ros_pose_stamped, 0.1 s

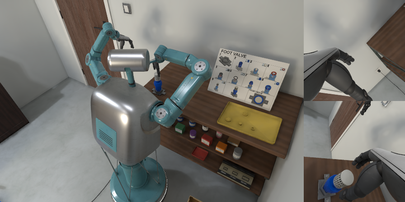R 433 79 187, 0 0 -100, 59 80 0, 75, tips 15 2 125, 24 92 126, 6 92 126. L 439 369 261, 0 0 -100, -100 0 0, 96, tips 15 12 123, 21 -106 124, 4 -106 125. Base. Camera -436 -739 999, 51 54 -67, 66 -75 -10
right_pose: {position: {x: 0.4334, y: 0.0789, z: 0.1871}, orientation: {x: -0.312, y: -0.950, z: -0.001, w: 0.001}}
right_gripper: {position: 0.0748}
right_thumb: {thumb_x: 0.0153, thumb_y: 0.0019, thumb_z: 0.1245}
right_index: {index_x: 0.0239, index_y: 0.0919, index_z: 0.1257}
right_middle: {middle_x: 0.0062, middle_y: 0.0916, middle_z: 0.1256}
left_pose: {position: {x: 0.4394, y: 0.3688, z: 0.2613}, orientation: {x: 0.707, y: -0.707, z: 0.000, w: 0.000}}
left_gripper: {position: 0.0960}
left_thumb: {thumb_x: 0.0151, thumb_y: 0.0120, thumb_z: 0.1231}
left_index: {index_x: 0.0212, index_y: -0.1056, index_z: 0.1242}
left_middle: {middle_x: 0.0041, middle_y: -0.1062, middle_z: 0.1253}
base: {forward: 0.0000, left: 0.0000, turn_left: 0.000}

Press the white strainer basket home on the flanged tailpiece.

right_pose: {position: {x: 0.4272, y: 0.0475, z: 0.2108}, orientation: {x: -0.283, y: -0.959, z: -0.001, w: 0.000}}
right_gripper: {position: 0.0747}
right_thumb: {thumb_x: 0.0152, thumb_y: 0.0014, thumb_z: 0.1245}
right_index: {index_x: 0.0239, index_y: 0.0921, index_z: 0.1257}
right_middle: {middle_x: 0.0062, middle_y: 0.0915, middle_z: 0.1255}
left_pose: {position: {x: 0.4395, y: 0.3683, z: 0.2614}, orientation: {x: 0.707, y: -0.707, z: 0.000, w: 0.000}}
